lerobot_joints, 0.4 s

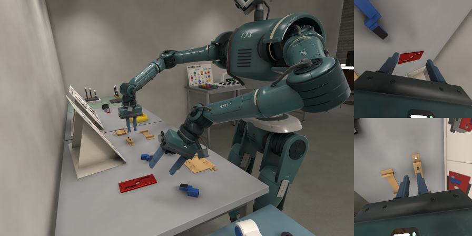R joints 87 31 -115 66 -88 68 -65, 567 -263 76, 2 -12 -99, 98 19 0, 20. L joints 67 54 -99 114 27 -51 3, 495 192 83, 61 -15 -78, 79 20 58, 72. Torso joints 474. Base. Camera 584 782 421, -23 -93 -28, -96 26 -7
{"right_j1.pos": 87.0, "right_j2.pos": 31.1, "right_j3.pos": -114.8, "right_j4.pos": 66.2, "right_j5.pos": -88.1, "right_j6.pos": 67.8, "right_j7.pos": -64.6, "right_grip.pos": 18, "left_j1.pos": 67.4, "left_j2.pos": 54.2, "left_j3.pos": -99.1, "left_j4.pos": 113.7, "left_j5.pos": 26.7, "left_j6.pos": -50.9, "left_j7.pos": 3.0, "left_grip.pos": 66, "t1.pos": 474.0, "forward.pos": 0.0, "left.pos": 0.0, "turn_left.pos": 0.0}

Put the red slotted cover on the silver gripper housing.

{"right_j1.pos": 82.0, "right_j2.pos": 30.1, "right_j3.pos": -109.0, "right_j4.pos": 51.5, "right_j5.pos": -81.3, "right_j6.pos": 67.5, "right_j7.pos": -117.3, "right_grip.pos": 18, "left_j1.pos": 73.9, "left_j2.pos": 41.7, "left_j3.pos": -111.7, "left_j4.pos": 107.4, "left_j5.pos": 15.6, "left_j6.pos": -57.9, "left_j7.pos": -21.8, "left_grip.pos": 66, "t1.pos": 474.7, "forward.pos": 0.0, "left.pos": 0.0, "turn_left.pos": 0.0}
